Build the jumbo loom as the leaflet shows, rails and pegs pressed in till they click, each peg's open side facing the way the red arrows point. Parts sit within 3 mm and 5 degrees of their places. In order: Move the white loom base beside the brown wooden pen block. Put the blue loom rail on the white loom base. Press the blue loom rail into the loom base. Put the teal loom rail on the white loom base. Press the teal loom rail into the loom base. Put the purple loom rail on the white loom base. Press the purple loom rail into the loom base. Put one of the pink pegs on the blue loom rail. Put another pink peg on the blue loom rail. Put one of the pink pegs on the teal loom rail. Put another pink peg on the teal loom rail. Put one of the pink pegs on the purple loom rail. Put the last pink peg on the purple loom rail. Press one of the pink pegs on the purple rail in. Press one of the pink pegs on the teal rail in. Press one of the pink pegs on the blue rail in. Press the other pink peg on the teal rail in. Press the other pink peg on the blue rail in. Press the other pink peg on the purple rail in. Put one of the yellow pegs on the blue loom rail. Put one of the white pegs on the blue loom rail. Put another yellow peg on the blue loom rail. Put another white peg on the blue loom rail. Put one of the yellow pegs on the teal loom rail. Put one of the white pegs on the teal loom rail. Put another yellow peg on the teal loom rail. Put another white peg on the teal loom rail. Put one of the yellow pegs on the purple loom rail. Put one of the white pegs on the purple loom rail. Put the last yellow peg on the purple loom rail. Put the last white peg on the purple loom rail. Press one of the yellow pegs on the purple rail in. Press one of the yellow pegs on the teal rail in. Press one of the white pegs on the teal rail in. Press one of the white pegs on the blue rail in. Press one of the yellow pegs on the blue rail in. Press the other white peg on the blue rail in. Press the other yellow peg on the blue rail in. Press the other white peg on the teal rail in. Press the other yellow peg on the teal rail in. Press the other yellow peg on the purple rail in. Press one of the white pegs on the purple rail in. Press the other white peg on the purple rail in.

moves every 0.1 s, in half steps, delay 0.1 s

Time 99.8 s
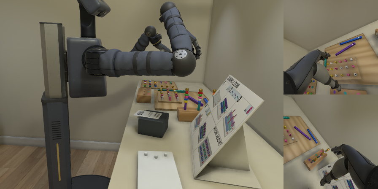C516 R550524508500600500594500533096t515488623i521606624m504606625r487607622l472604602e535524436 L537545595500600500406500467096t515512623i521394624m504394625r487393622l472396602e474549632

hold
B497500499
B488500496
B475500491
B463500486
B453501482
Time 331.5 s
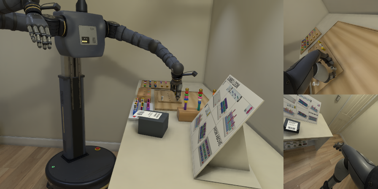C516 R400518472500600500559500419096t515470613i521623613m504624614r487624610l471618591e308489506 L561595584500600499481499402023t514472624i523434625m506434625r490460566l479461560e522519626

L502506499
L502512499t501496500i500505500m500504500
L502510499t501495500m500505500
Li500506500m500505500
Lt500496500i500506500m500505500
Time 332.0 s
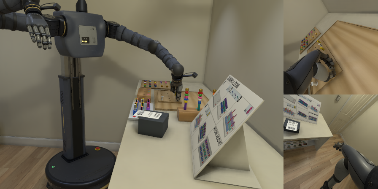C516 R400518472500600500559500419096t515470613i521623613m504624614r487624610l471618591e308489506 L561597583500600499481499402015t515469624i523438626m506438625r490460566l479461560e522520625

Lt500496500i500506500m500505500
Lt500496500i500506500m500505500
Lt500496500i500506500m500505500
Lt500499500i500503500m500501500
Lt500495498i499502498m500502498r500500499l500500499
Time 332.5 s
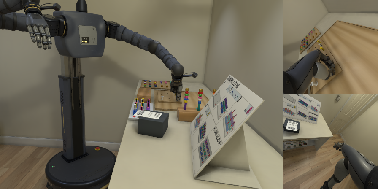C516 R400518472500600500559500419096t515470613i521623613m504624614r487624610l471618591e308489506 L561596583500600499481499402004t515465625i524446626m506444626r490460566l479461560e522520625

Lt501491497i499503498m500504498r500500497l500500497
L500498500t501493497i499502498m500503498
L499490498t500496499i500502499r500500497l501500497
L501480502r500500497
L501470502500508500500l500499498
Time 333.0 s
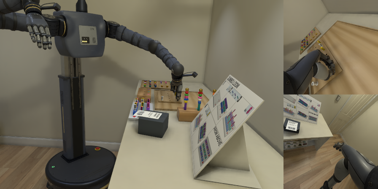C516 R400518472500600500559500419096t515470613i521623613m504624614r487624610l471618591e308489506 L561595583500600499481499402003t516464624i524446625m506444625r490460562l479461556e522520625

L500460500501516502500r500499498l500499498e512474519
L496446495501524502500e516460521
L493438490502532499500e515460526
L475452477502536499500t500495498r500499499l500499499
L459474463500536500500t500494498r500499498
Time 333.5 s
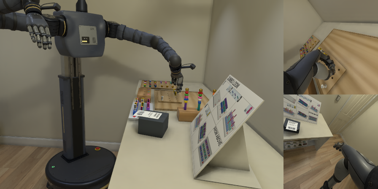C516 R400518472500600500559500419096t515470613i521623613m504624614r487624610l471618591e308488506 L561584582500600500464500407003t516464624i524446625m506444625r490459560l479460554e525512630

L448490452500536500500t500495499l500499499
L445496444500536500500t499496499
L442500441501538502500
L442500441500538500500l500501500e493496465
L439500441500536500500e491494459
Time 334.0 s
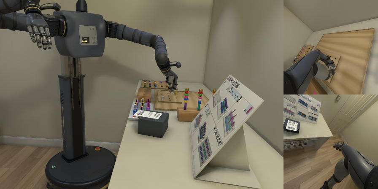C516 R400518471500600500559500419096t515470613i521623613m504624614r487624610l471618591e308488506 L546580568500600500432500427003t515463624i524446625m506444625r490459558l478459553e525511627

L438496439500536500500
L438496439500538500500
L439496441500538500500
L437500440500536500500
L435502439500536500500e482498456
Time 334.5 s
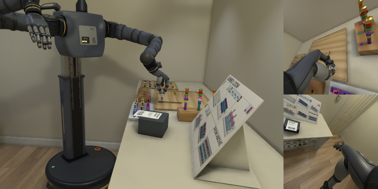C516 R400518472500600500559500419096t515470613i521623613m504624614r487624610l471618591e308488506 L530579551501600500411501454003t515463624i524446625m506444625r490459558l478459553e522511616

L435502439500536500500e479494453
L437498437499536498500e479494456
L440498438499538498500e477498457
L443498438500538500500e476498458
L444500440500536500500e474498459
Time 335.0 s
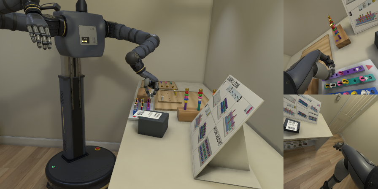C516 R400518472500600500559500419096t515470613i521623613m504624614r487624610l471618591e308488506 L513580534502600500401502487003t515463624i524446625m506444625r490459558l478459553e516510604

L446508446500536500500e476500465
L459526463500534500500
L476538478498530501500
L488542491498524501500t500495499
L497534500497518500500
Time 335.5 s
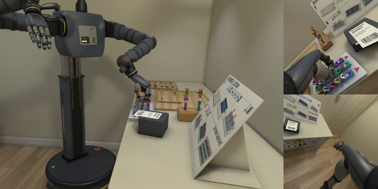C516 R400518471500600500559500419096t515470613i521623613m504624614r487624610l471618591e308488506 L503585523502600500402502518003t515463624i524446625m506444625r490459558l478459553e511512597

L500520503
L498506501500502500500
hold
hold
L501506502500514507500
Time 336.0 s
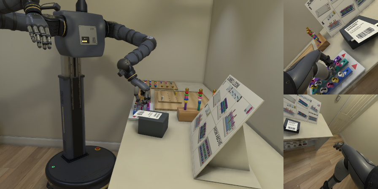C516 R400518471500600500559500419096t515470613i521623613m504624614r487624610l471618591e308488506 L502589523502600500403502523003t515463624i524446625m506444625r490459558l478459553e511514597

L502512503501526512500
L505512504500520510500
L502508503
L500504500
hold
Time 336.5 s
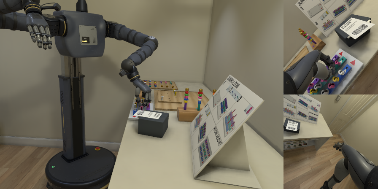C516 R400518472500600500559500419096t515470613i521623613m504624614r487624610l471618591e308488506 L503591524496600500407496536003t515463624i524446625m506444625r490459558l478459553e514514602

hold
hold
L501504502
L500506500e499496496
L500504500
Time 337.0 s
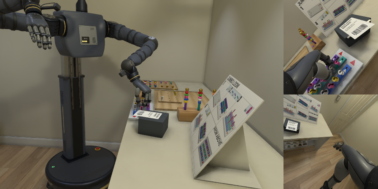C516 R400518472500600500559500419096t515470613i521623613m504624614r487624610l471618591e308488506 L503592524496600500407496536003t515463624i524446625m506444625r490459558l478459553e514514602

L500500500t501496499i500501500
Lt500499500m500501500
Lt500501500i500499500m500499500
Lt500502500i500498500m500498500
Lt500503500i500496500m500496500
hold
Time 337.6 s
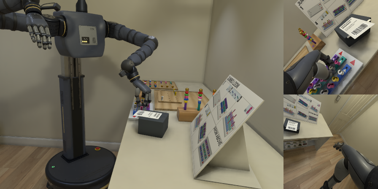C516 R400518472500600500559500419096t515470613i521623613m504624614r487624610l471618591e308489506 L503592524496600500407496536005t516465625i524445625m506443625r490459558l478459553e514514601

Li500496500m500498500r500500501l500500501
Lr500500503l501502503
Lt500502500i500496500m500498500r500500504
L500496500r500500504l501502503
L500492500t500503500i500497500m500497500r499500503l500500502
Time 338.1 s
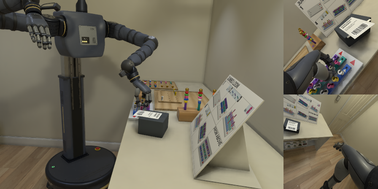C516 R400518472500600500559500419096t515470613i521623613m504624614r487624610l471618591e308489506 L503592524496600500407496536013t515467625i524440625m506439625r490459561l479461555e514514601

L500486500l500500502
L501480502r500500502
L506472511502494499500l500500502
L511468521502488499500t500502500i500497500m500498500
L523476543500486500500r500501501l500499501
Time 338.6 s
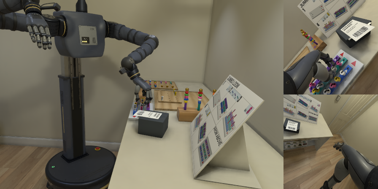C516 R400518471500600500559500419096t515470613i521623613m504624614r487624610l471618591e308489506 L503587524496600500406496534018t515470625i524437625m506436625r490459565l479462558e515512602

L534488564500482500500e529488548
L546496580500478500500r500501501e534488564
L554498590500478500500e533492573
L554502594502478499500e530494575
L550506595502476499500e524496575
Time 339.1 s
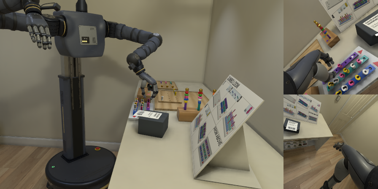C516 R400518472500600500559500419096t515470613i521623613m504624614r487624610l471618591e308488506 L513584542496600499402497517022t515472625i524434625m506435625r490460566l478461559e522509616

L547504595500476500500e521496580
L547502595500476500500e518492582
L551502597502476499500e513490583
L554500600502476499500e508490587
L554500600502476499500e504490590
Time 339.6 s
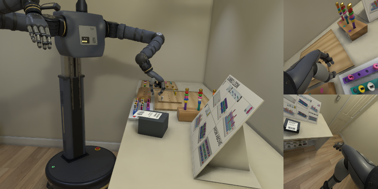C516 R400518472500600500559500419096t515470613i521623613m504624614r487624610l471618591e308488506 L524585565497600498400497497022t515472625i524434625m506435625r490460566l478461559e527507638

L554500597502476499500e498490587
L555500599502476499500e494484588
L555502601500476500500
L550500598500476500500
L547500595502476499500
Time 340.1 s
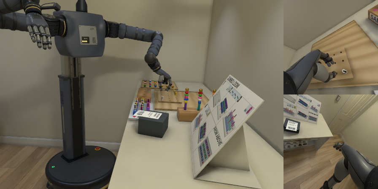C516 R400518472500600500559500419096t515470613i521623613m504624614r487624610l471618591e308488506 L539585592499600499403498475022t515472625i524434625m506435625r490460566l478461559e526504662

L549500594502476499500
L553500596502476499500
L553498598502476499500
L551498600502476499500
L546500590500478500500
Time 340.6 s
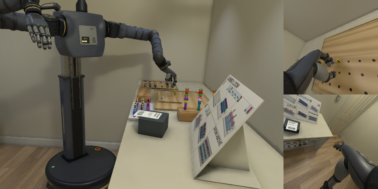C516 R400518472500600500559500419096t515470613i521623613m504624614r487624610l471618591e308488506 L553585621499600499412499452022t515472625i524434625m506435625r490460566l478461559e519501681

L541504577500480500500
L530522555502482499500e496496508
L518538534502482499500
L510540513502486499500
L502536503502490499500
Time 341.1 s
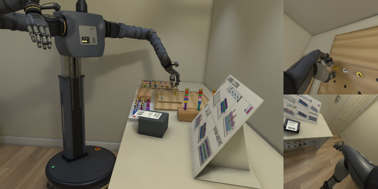C516 R400518472500600500559500419096t515470613i521623613m504624614r487624610l471618591e308488506 L563589639500600499423499437022t515472625i524434625m506435625r490460566l478461559e516500688

L499522498
L500506500500498500500
L500500500
hold
L500502500
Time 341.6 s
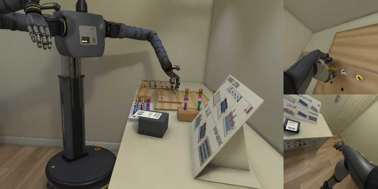C516 R400518472500600500559500419096t515470613i521623613m504624614r487624610l471618591e308488506 L563594640500600500426500433022t515472625i524434625m506435625r490460566l478461559e517502685

L501510502
L501518502
L501514502
hold
hold
